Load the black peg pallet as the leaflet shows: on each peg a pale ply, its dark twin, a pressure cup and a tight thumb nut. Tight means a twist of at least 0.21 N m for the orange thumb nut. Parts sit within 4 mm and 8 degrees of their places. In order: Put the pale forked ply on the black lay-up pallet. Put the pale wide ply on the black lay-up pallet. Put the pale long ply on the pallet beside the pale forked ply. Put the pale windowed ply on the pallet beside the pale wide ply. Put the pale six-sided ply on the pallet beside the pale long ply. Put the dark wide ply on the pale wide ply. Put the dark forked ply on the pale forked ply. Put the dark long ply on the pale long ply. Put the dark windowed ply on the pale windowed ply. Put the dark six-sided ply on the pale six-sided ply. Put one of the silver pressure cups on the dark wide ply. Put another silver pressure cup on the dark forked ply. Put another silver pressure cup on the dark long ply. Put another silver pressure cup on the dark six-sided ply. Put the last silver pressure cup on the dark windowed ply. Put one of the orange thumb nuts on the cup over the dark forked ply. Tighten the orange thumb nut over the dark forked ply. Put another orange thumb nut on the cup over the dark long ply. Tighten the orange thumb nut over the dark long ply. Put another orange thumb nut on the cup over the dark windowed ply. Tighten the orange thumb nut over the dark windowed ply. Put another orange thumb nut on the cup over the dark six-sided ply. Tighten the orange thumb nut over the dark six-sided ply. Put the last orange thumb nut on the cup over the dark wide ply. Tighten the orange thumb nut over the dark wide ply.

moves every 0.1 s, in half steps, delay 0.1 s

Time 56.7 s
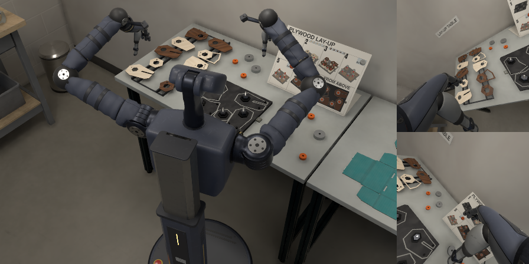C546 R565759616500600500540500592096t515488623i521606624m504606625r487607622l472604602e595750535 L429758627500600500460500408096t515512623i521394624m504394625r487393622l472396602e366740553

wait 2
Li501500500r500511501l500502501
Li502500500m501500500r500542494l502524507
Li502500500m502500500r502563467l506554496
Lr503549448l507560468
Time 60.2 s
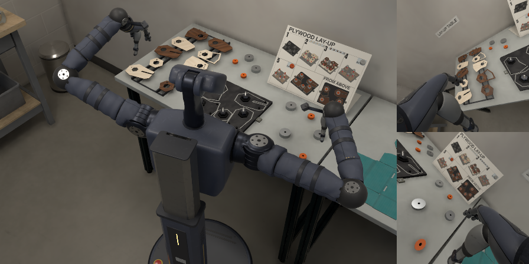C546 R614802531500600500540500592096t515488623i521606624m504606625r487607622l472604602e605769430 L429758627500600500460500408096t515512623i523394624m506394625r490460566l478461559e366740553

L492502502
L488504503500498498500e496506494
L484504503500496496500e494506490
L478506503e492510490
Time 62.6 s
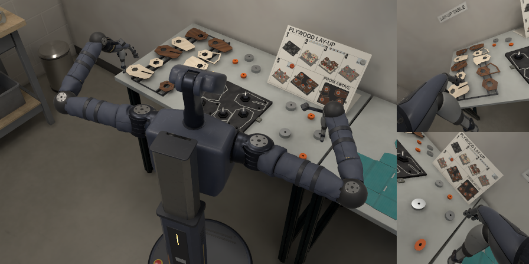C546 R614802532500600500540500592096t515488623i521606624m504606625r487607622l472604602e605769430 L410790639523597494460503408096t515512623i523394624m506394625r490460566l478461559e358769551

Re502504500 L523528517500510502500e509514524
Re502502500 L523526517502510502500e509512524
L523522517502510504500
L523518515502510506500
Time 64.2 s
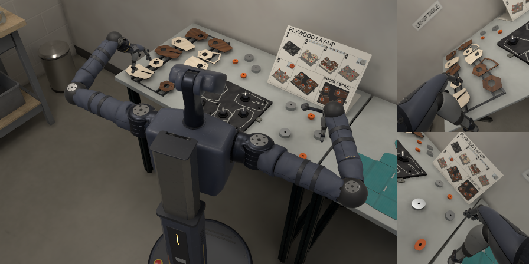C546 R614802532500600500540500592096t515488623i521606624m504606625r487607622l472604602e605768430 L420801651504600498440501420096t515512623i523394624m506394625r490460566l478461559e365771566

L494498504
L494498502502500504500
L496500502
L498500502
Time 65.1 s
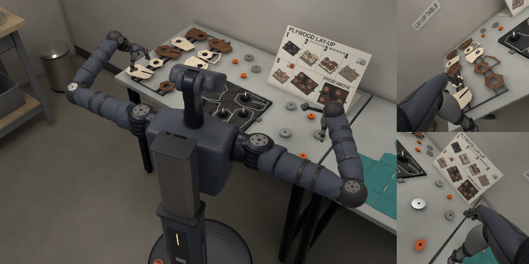C546 R614802532500600500540500592096t515488623i521606624m504606625r487607622l472604602e605768430 L418801653500600500440500420096t515512623i523394624m506394625r490460566l478461559e365771567

L493538564
L491546578502500500500
L490550585
L490554583
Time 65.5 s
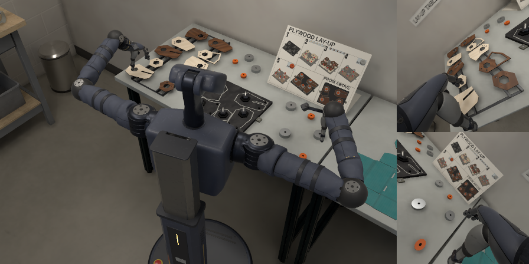C546 R614802532500600500540500592096t515488623i521606624m504606625r487607622l472604602e605768430 L416808665501600500440500420093t515507624i523400625m506399625r490460566l478461559e371773575

L491560564502500502500
L494562542
L497552522
L498536506502500500500
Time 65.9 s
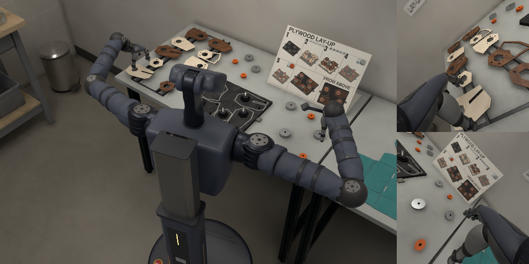C546 R615802532500600500540500592096t515488623i521606624m504606625r487607622l472604602e605768430 L414823680500600500439500420093t515507624i523400625m506399625r490460566l478461559e381778585

L500518500
hold
hold
hold
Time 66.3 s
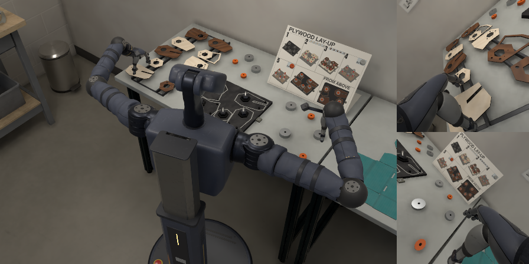C546 R614802531500600500540500592096t515488623i521606624m504606625r487607622l472604602e605768430 L414826681500600501439501420093t515507624i523400625m506399625r490460566l478461559e381779585

L500516500
L500532500
L500536500
L500528500
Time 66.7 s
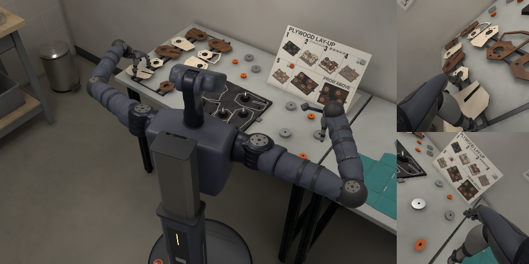C546 R614802532500600500540500592096t515488623i521606624m504606625r487607622l472604602e605768430 L414832681500600501439501421093t515507624i523400625m506399625r490460566l478461559e381781585

L500522500
L500514500e500500498
Le500494502
hold
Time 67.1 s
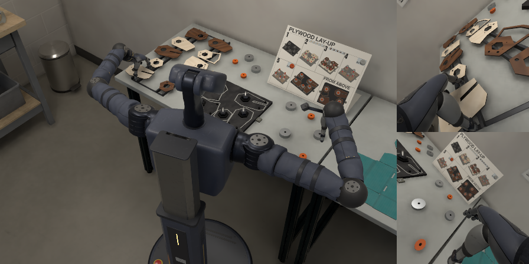C546 R614802532500600500540500592096t515488623i521606624m504606625r487607622l472604602e605768430 L414835681500600501439501420093t515507624i523400625m506399625r490460566l478461559e382782585

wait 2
Lt500493500i501505500m500505500
hold
Lt500494500i500505500m500505500
Lt500494500i500505500m500505500
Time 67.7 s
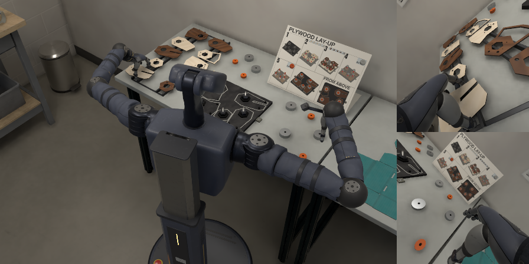C546 R614802532500600500540500592096t515488623i521606624m504606625r487607622l472604602e605768430 L414835681500600501439501420084t515502624i524404625m506403625r490460566l478461559e382781585

Lt500498500i500501500m500505500
Lt500488501i500504501r500500499
Lt501476500i499510501m500509500r500500497l501499498
Lt501466498i499515501m500514499l501499497
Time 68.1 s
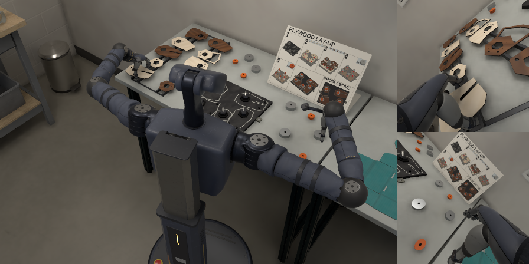C546 R614802532500600500540500592096t515488623i521606624m504606625r487607622l472604602e605768430 L414835681500600501439501420080t515499624i524406626m506405625r490460565l478461559e382781585

L500486500t501468498m500515499r500500497
L502460500i499517501m500516499r500500497l501500498
L514434493r500500497l500500498
L535418480i499516500r500500497l500500498
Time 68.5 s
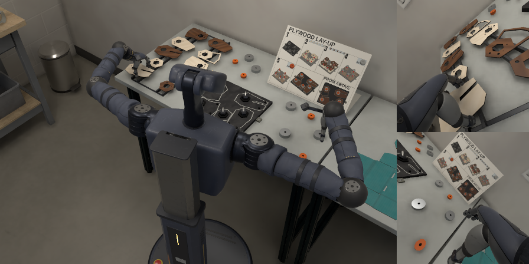C546 R614802532500600500540500592096t515488623i521606624m504606625r487607622l472604602e605768430 L415829681500600501439501420078t515498625i524406626m506405625r490460561l479460556e381779585

L565430467
L590460456t502468497r500499497l500499498
L604484450
L610496447e502494502
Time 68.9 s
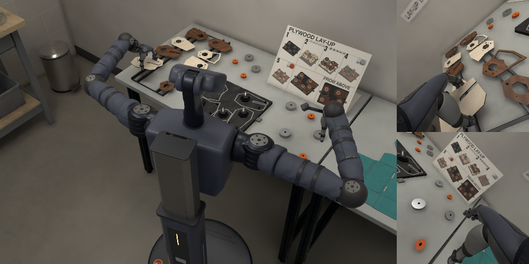C546 R614802531500600500540500592096t515488623i521606624m504606625r487607622l472604602e605768430 L428817674500600501439501420077t515498624i524407625m506405625r490460559l479460554e379776584

L612500445r499499499l500499498e510492510
L610500445500502498500
L610500445
L610500447r500499499
